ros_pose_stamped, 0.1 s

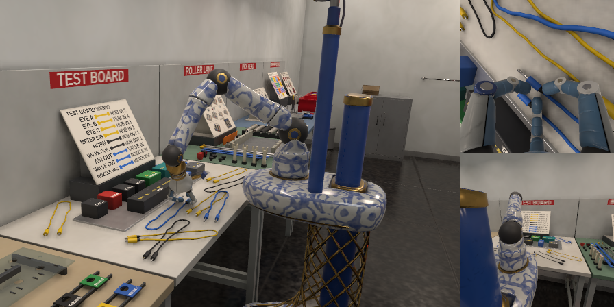R 430 146 16, 1 -53 -85, -3 85 -53, 21, tips 0 -20 132, 16 9 131, -15 8 131. Base. Camera -202 1513 597, 31 -92 -25, -94 -33 5
pose: {position: {x: 0.4299, y: 0.1458, z: 0.0158}, orientation: {x: -0.017, y: 0.960, z: -0.278, w: 0.002}}
gripper: {position: 0.0208}
thumb: {thumb_x: 0.0000, thumb_y: -0.0197, thumb_z: 0.1315}
index: {index_x: 0.0157, index_y: 0.0087, index_z: 0.1309}
middle: {middle_x: -0.0155, middle_y: 0.0084, middle_z: 0.1312}
base: {forward: 0.0000, left: 0.0000, turn_left: 0.000}

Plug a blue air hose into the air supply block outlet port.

pose: {position: {x: 0.4299, y: 0.1418, z: 0.0047}, orientation: {x: -0.017, y: 0.961, z: -0.277, w: 0.002}}
gripper: {position: 0.0256}
thumb: {thumb_x: 0.0000, thumb_y: -0.0205, thumb_z: 0.1327}
index: {index_x: 0.0180, index_y: 0.0104, index_z: 0.1324}
middle: {middle_x: -0.0183, middle_y: 0.0099, middle_z: 0.1328}
